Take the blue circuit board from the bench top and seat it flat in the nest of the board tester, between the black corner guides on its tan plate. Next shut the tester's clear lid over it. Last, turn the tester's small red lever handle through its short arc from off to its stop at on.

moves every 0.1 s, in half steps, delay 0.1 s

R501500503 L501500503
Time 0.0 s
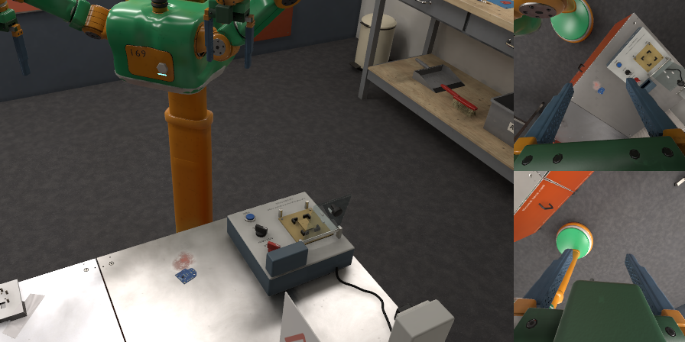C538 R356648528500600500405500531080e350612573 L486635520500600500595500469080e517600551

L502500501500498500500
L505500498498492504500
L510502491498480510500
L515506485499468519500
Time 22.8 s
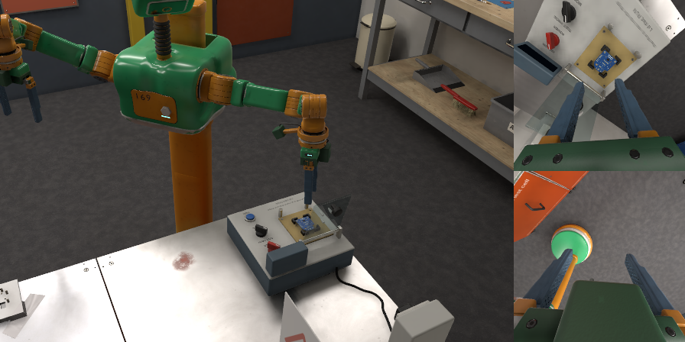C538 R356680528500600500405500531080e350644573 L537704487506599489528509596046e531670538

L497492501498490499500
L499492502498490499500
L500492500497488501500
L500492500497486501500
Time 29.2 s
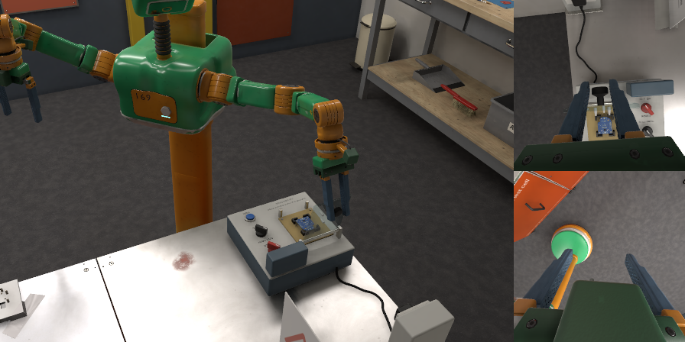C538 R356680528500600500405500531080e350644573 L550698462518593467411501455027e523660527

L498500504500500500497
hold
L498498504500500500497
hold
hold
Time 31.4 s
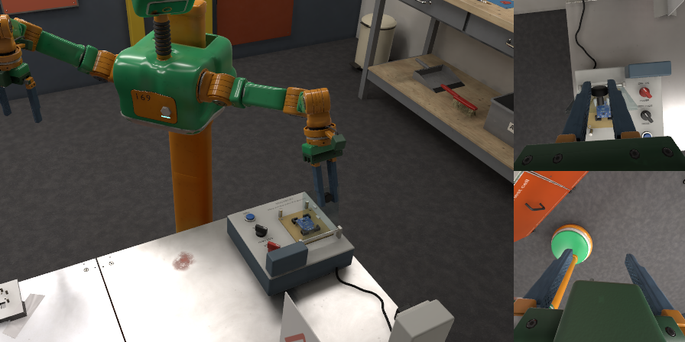C538 R356680528500600500405500531080e350644573 L545696472518592467411501455024e530667536

L482500534
L482502534
L481504535
L484504534
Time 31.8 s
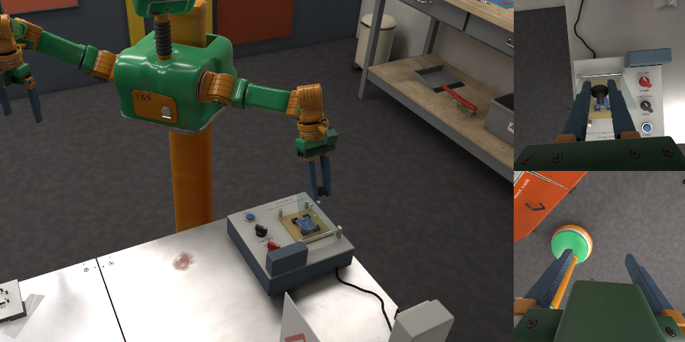C538 R356680528500600500405500531080e350644573 L541697478518592467411501454024e532672540

L484506533
L484508533
L485510531
L487512527
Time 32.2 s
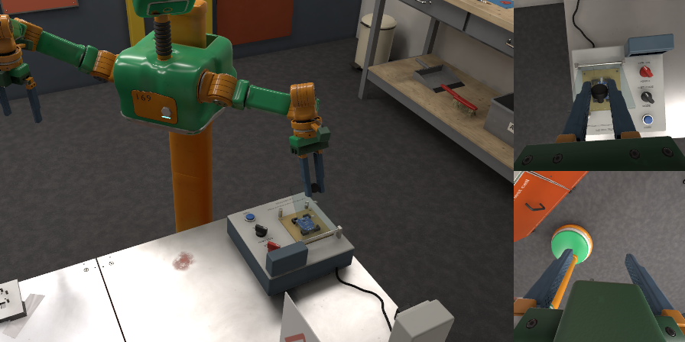C538 R356680528500600500405500531080e350644573 L539700484518592466411501455024e533676544

L488510523
L492506518
L495502513
L495498511
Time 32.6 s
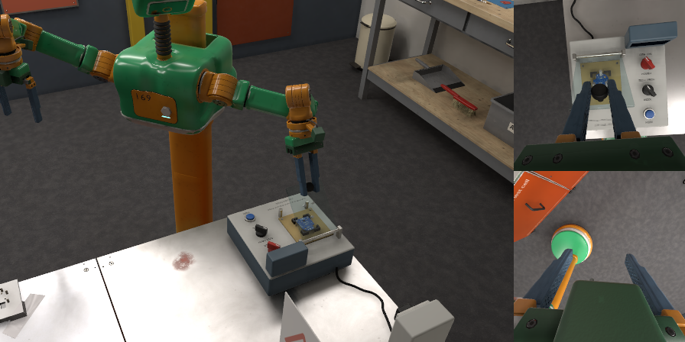C538 R356680528500600500405500531080e350644573 L537703488518592467411501455024e534680547

hold
hold
hold
L496496509
L495498511e502494505
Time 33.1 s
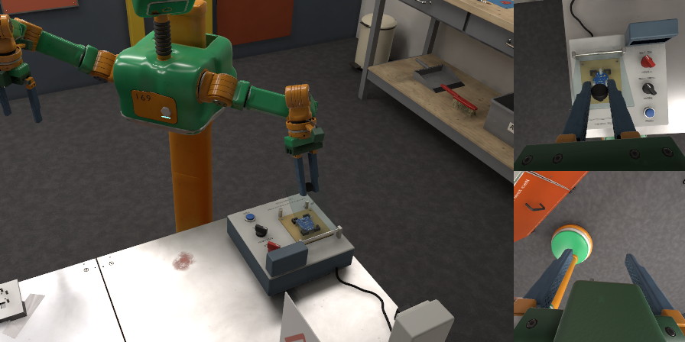C538 R356680528500600500405500531080e350644573 L536703488518593467411501455024e534680547

L492502514e504496512
L491504518e503498510
L490508520e502504512
L489510521e502504516
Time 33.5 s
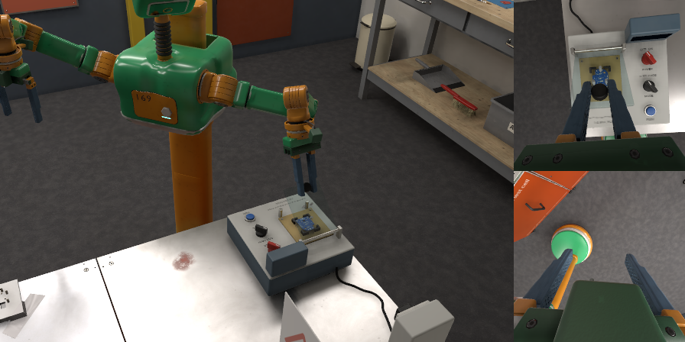C538 R356680528500600500405500531080e350644573 L535705490518593467411501455024e534680550

L488512523
L490514524
L490516524e503504525
L489520526e503500529
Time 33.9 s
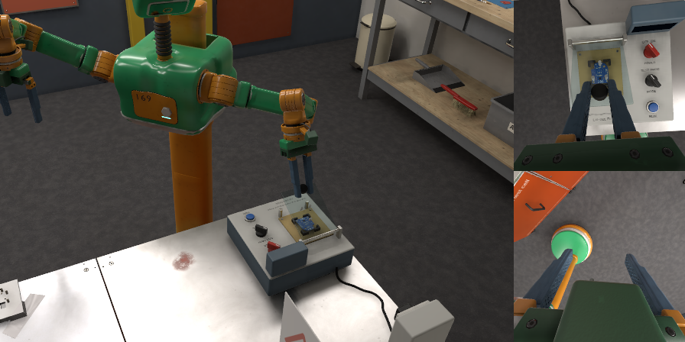C538 R356680528500600500405500531080e350644573 L534709493518592466411501455024e534682554

R500500506 L490522524e502498522
L490520520e501496518
L491520518e501498518
L491520516
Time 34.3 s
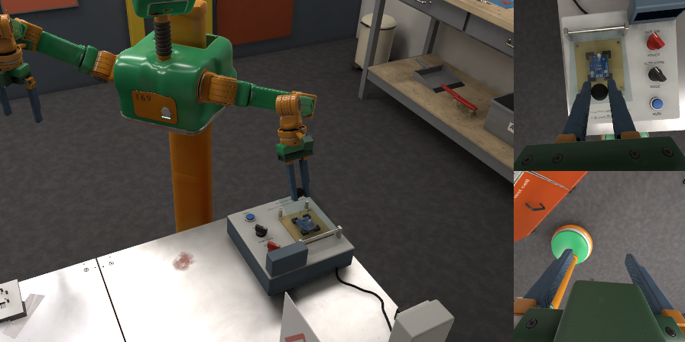C538 R356680528500600500405500531080e350644573 L533714496518592466411501455024e535682560

L491520516
L492518514
L493516512
L493512512
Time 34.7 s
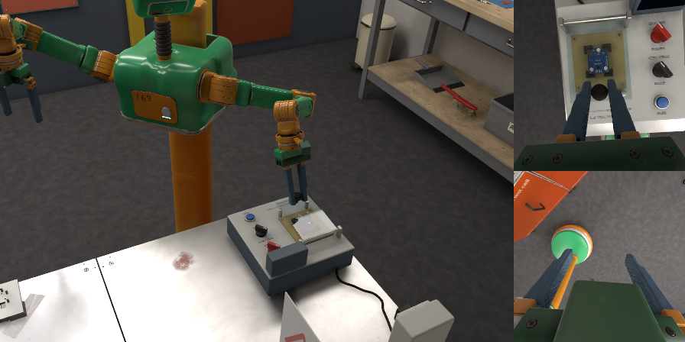C538 R356680528500600500405500531080e350644573 L532719498518592466411501455024e535683563

L494508510
L494506510
hold
hold
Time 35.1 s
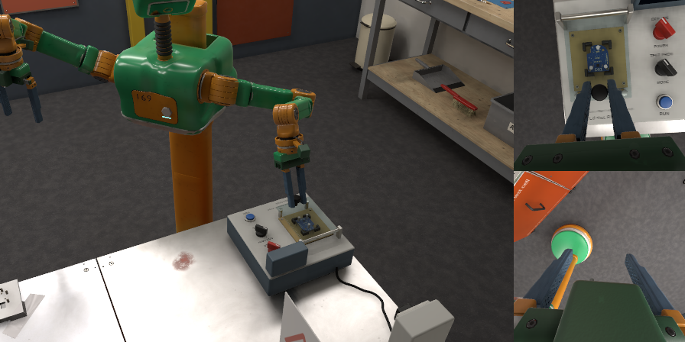C538 R356680528500600500405500531080e350644573 L532721498518592466411501455024e534684565

L494498508502500501512
hold
hold
hold
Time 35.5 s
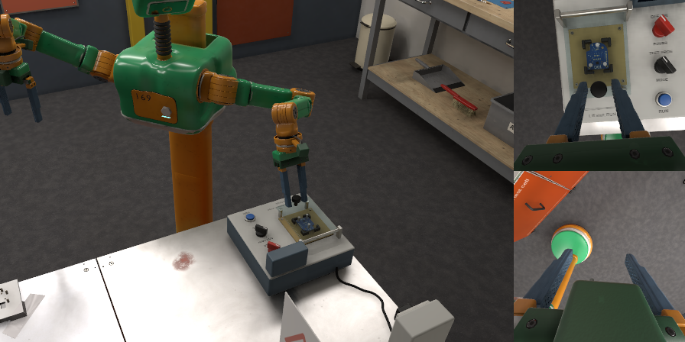C538 R356680529500600500405500531080e350644573 L531721499518593467411501455036e534684565

hold
hold
L499500502
hold
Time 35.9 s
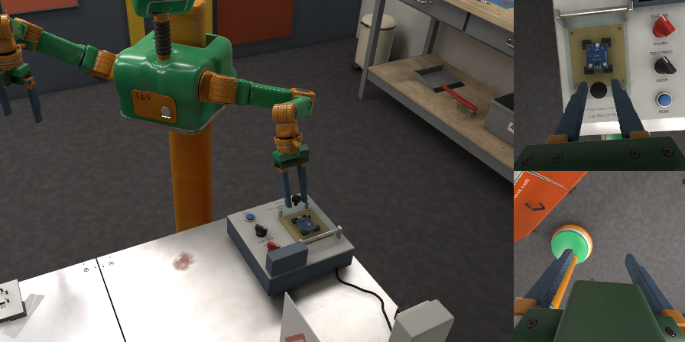C538 R356680528500600500405500531080e350644573 L531721499518593467411501455036e534683564

hold
hold
hold
L500500500
L500500500
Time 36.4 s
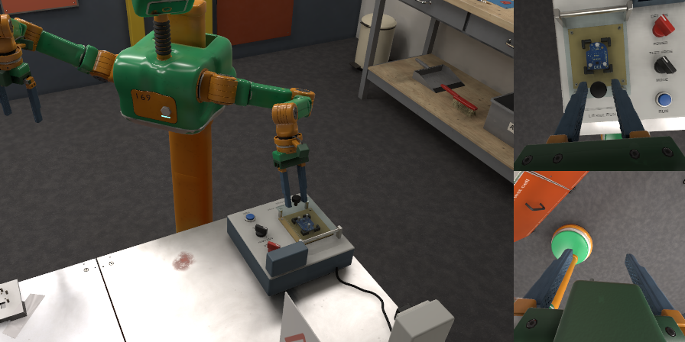C538 R356680528500600500405500531080e350644573 L531721499518593467411501455036e534683564

hold
L499500502
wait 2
L499496502
L498494504
L498490504
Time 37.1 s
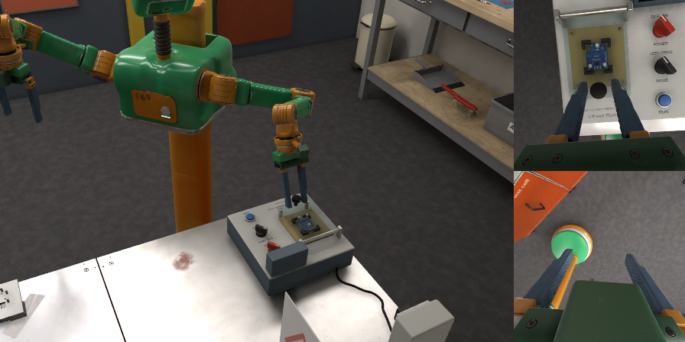C538 R356680528500600500405500531080e350644573 L531721499518593467411501455036e534683564

L499484502
L497476501
L496472498501498503500e503484486
L494472493503494503500e505474478
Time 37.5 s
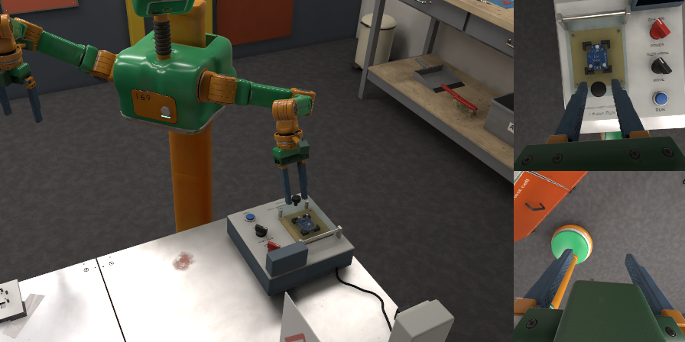C538 R356680528500600500405500531080e350644573 L531718499518593467411501455036e535682563

L495472487503490503500e504470469
L489474478505488504500
L484480470506488507500
L482486465506486507500
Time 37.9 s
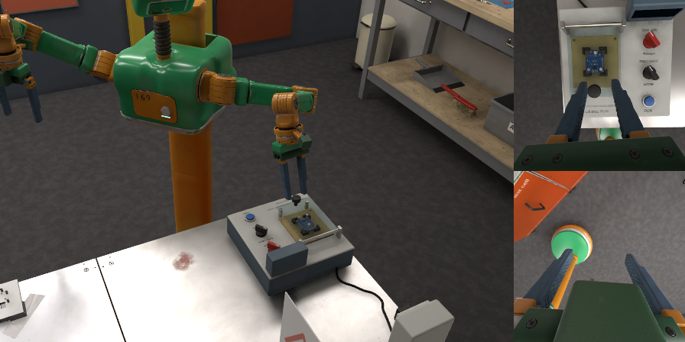C538 R356680528500600500405500531080e350644573 L529712496517594471414500449036e535677556

L481490462506482507497
L480494459508480508500
L481498457507480509500
L481502457507480509500
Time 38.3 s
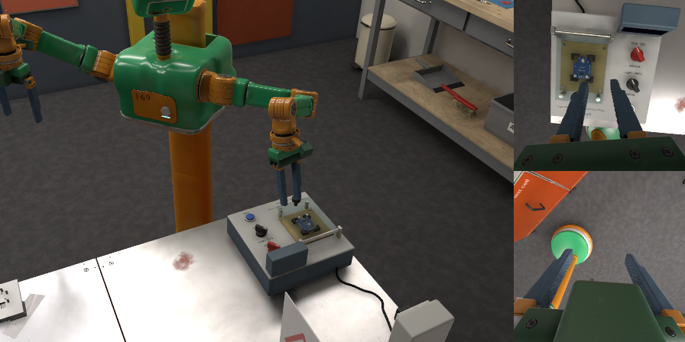C538 R356680528500600500405500531080e350644573 L525710487514597480421499438033e533672543

L480506459507480509497
L479510461508480508500
L478514463506480507497
L482516465505480509500
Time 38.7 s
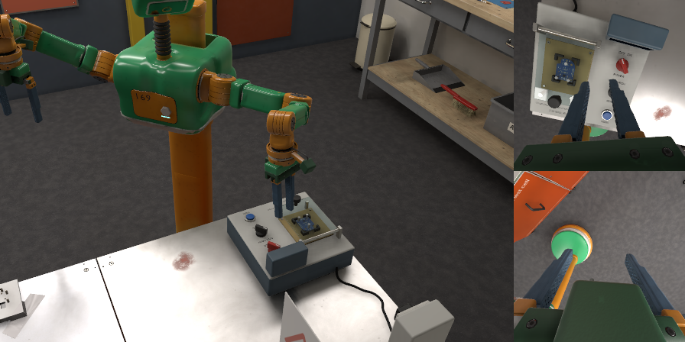C538 R356680528500600500405500531080e350644573 L521711477509599489432498427030e527669531

L483516467505480509497
L484518470506482507500
L486522475506484507500
L490522483504486506500
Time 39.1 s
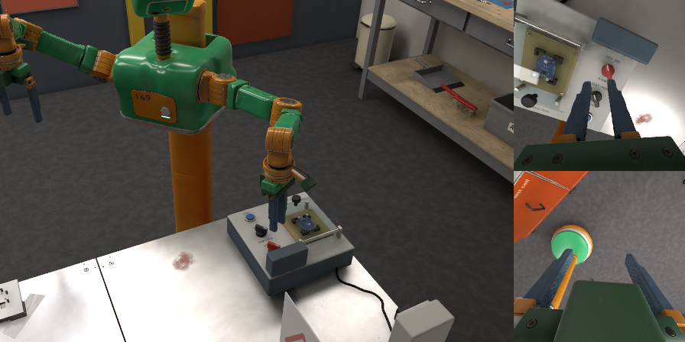C538 R356680528500600500405500531080e350644573 L517715470504600497443499418024e520668522

L496522490503488503500
L498520495501490503500
L499518497501494503500
L500512500
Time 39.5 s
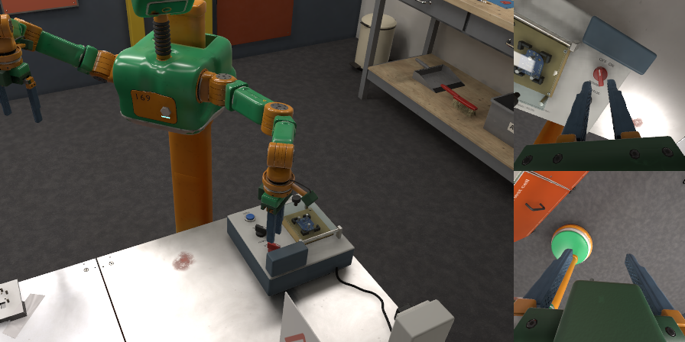C538 R356680528500600500405500531080e350644573 L515720467500600501451500413024e515669517

L499508502
L499504502498498499500
hold
hold
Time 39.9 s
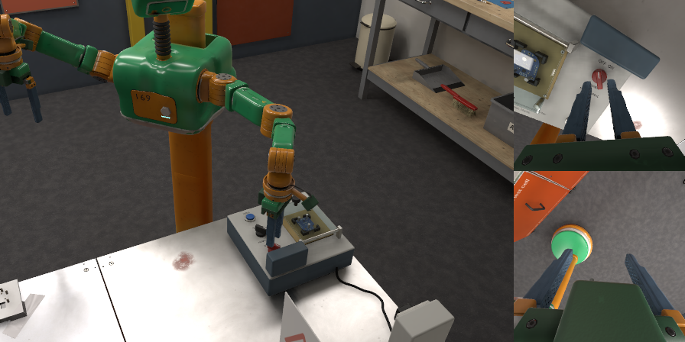C538 R356680528500600500405500531080e350644573 L515722467499600501452500412024e515670517

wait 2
L501502503
L501508503500500500497
L501512503
L500516500
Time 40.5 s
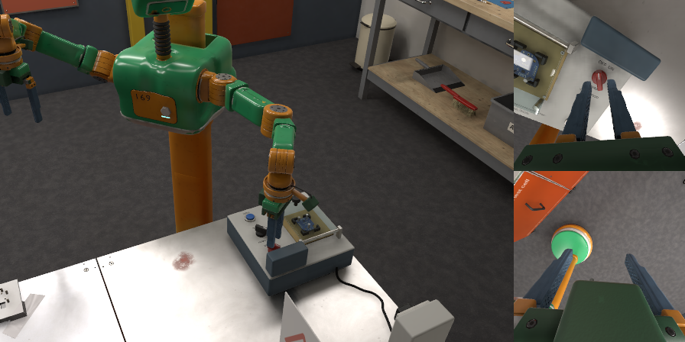C538 R356680528500600500405500531080e350644573 L515723466499600501453500412024e515670517

L500518500
L501516503500500500497
L500510504
L500506504
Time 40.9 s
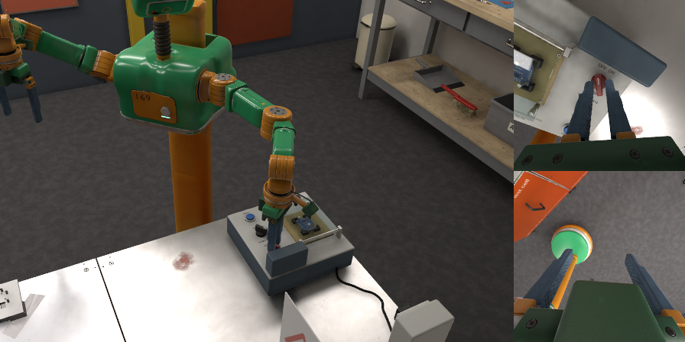C538 R356680528500600500405500531080e350644573 L516727466499600501453501412018e515671517

hold
L499500502
L499500502498500499494
hold
